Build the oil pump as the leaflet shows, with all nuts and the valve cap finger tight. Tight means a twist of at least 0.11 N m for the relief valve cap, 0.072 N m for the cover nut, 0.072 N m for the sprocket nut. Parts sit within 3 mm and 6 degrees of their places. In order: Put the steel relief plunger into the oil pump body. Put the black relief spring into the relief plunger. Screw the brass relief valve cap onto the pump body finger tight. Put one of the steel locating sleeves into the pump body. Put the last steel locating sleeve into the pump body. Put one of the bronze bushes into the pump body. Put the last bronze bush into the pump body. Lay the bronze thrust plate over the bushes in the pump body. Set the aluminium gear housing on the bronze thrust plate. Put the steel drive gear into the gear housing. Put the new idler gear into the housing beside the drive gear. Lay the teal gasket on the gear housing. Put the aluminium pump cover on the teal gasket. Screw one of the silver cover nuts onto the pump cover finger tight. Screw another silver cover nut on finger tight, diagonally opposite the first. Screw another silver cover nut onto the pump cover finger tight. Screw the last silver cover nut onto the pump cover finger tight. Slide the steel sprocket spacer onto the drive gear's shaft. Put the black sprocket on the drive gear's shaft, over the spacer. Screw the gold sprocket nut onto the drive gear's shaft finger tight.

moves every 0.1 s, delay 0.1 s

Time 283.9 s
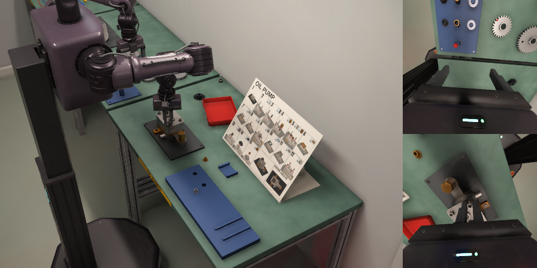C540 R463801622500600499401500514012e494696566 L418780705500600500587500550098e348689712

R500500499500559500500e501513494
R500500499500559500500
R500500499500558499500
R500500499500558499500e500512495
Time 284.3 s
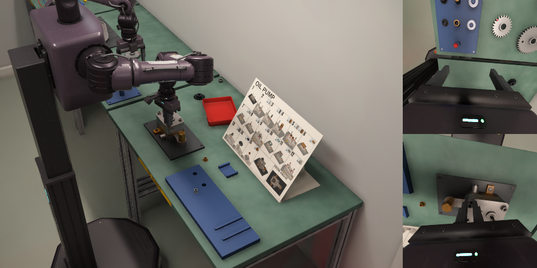C540 R463801622500600500450500587012e495702563 L418780705500600500587500550098e348689712

R500500499500558500500e499508498
R500500499500558500500e500501500
R500500499500558499500e500500501
R500500499500559500500e500499501
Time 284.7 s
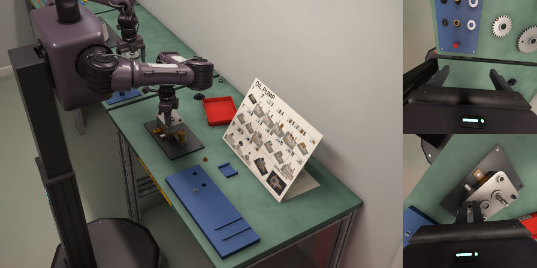C540 R463801622500600500525500597012e494704562 L418780705500600500587500550098e348689712

R500500499500559500500e500501500
R500500499500558500500e499500503
R500500498500558500500e499501502
R500500498500558500500e499500502
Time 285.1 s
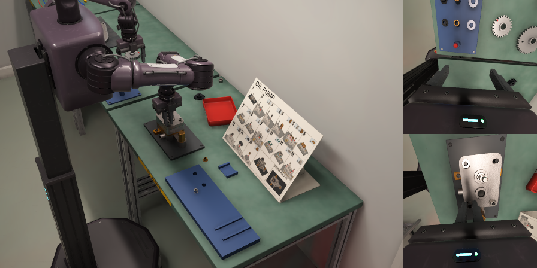C540 R463801622500600500595500530012e494704562 L418780705500600500587500550098e348689712

R500500498500558500500e499502501
R499500498500557500500
R499500498500551500500e499509498
R499500498500541500510
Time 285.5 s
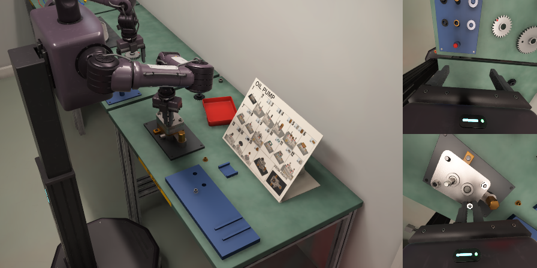C540 R463801622500600500590500455012e494706561 L418780705500600500587500550098e348689712

R499500498500523500509
R499500498500508500500
hold
R500499499500495500500
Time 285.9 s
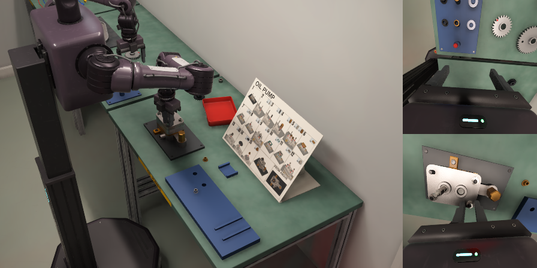C540 R463801622500600500572500431022e494708560 L418780705500600500587500550098e348689712

R500499499500474500500
R499499499500453500500
R499499500500444500500e501484508
R500500499500442500500
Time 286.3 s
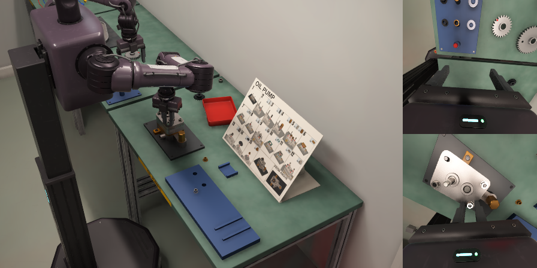C540 R463801622500600500599500484021e494704562 L418780705500600500587500550098e348689712

R500499498500441500500
R499499498500442500500e499483509
R499499499500442500500
R500499499500442500500
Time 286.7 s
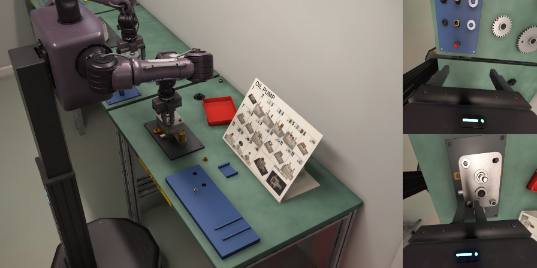C540 R463801622500600500574500567021e494696566 L418780705500600500587500550098e348689712

R500500498500442501500
R500500498500442500500e498482508
R500499499501441500500
R499499499500442500500e495482511
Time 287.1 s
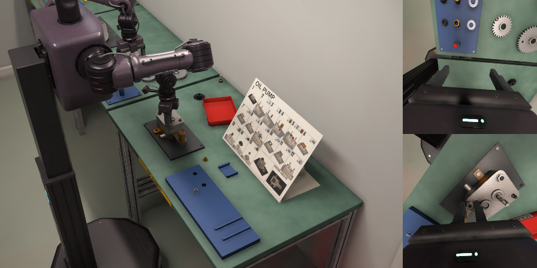C540 R463801622500600500505500600021e493691568 L418780705500600500587500550098e348689712

R499499499500442500500
R500499498500442500500e493481512
R500499498500442500500
R500499499501442500500
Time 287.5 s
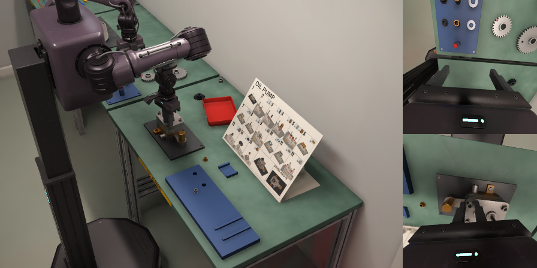C540 R463801622500600499425501566021e491683573 L418780705500600500587500550098e348689712

R499500499501442501500
R499499498500441501500e495492506
R500499498500442500500e499498501
R500499499500442500500e500503501
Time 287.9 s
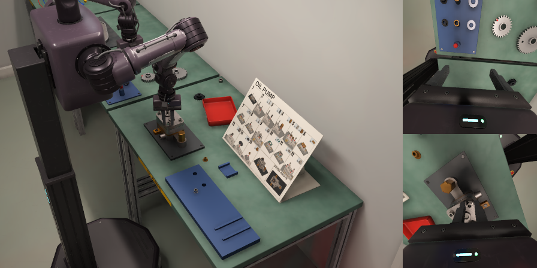C540 R463801622500600500404500472021e488677577 L418780705500600500587500550098e348689712

R500499499500442500500e499500502
R499500498500443500500e500502501
R499500498501450500500e504506495
R500499499501460500479e505511494
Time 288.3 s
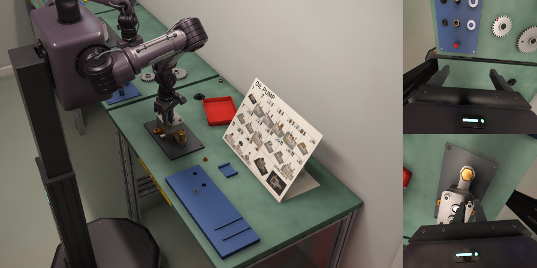C540 R463801622500600500457500410021e488678576 L418780705500600500587500550098e348689712

R500500498500477500500e505509494
R500500499500492500500
hold
R499499499
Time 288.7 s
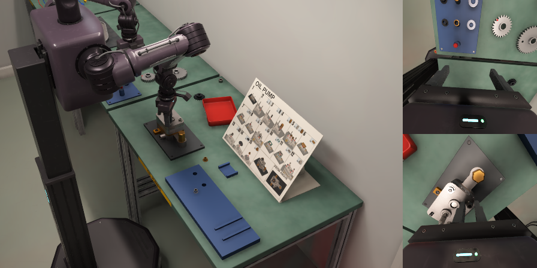C540 R463801622500600500477500403020e490680575 L418780705500600500587500550098e348689712

hold
hold
hold
R499499499500525500500e506517492
R499499499500550500500
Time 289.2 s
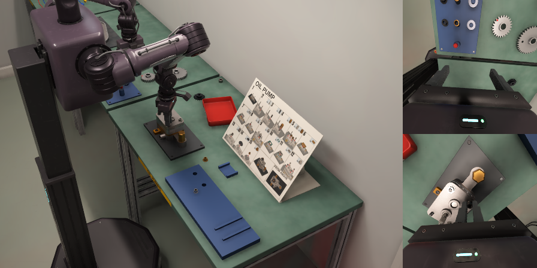C540 R463801622500600500472500404012e491683573 L418780705500600500587500550098e348689712

R499499499501558500500
R499499499500559500500
R499499499500558500500
R499499499501558500500
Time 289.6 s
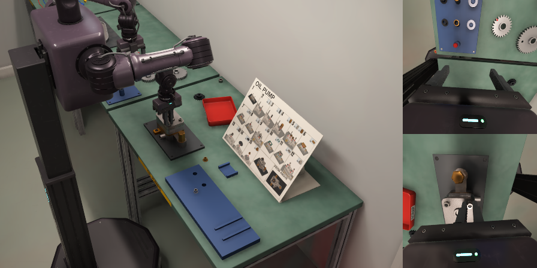C540 R463801622500600499408500461012e494692568 L418780705500600500587500550098e348689712

R499499499501559500500
R499499499500558500500
R500499499500558500500e500512496
R500499499500558500500
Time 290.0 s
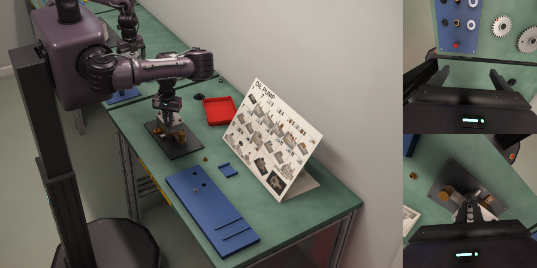C540 R463801622500600500412500547012e494699564 L418780705500600500587500550098e348689712

R500499499500558500500
R500499499500558499500
R500499499500559499500e499509498
R500499499500559500500e500498502
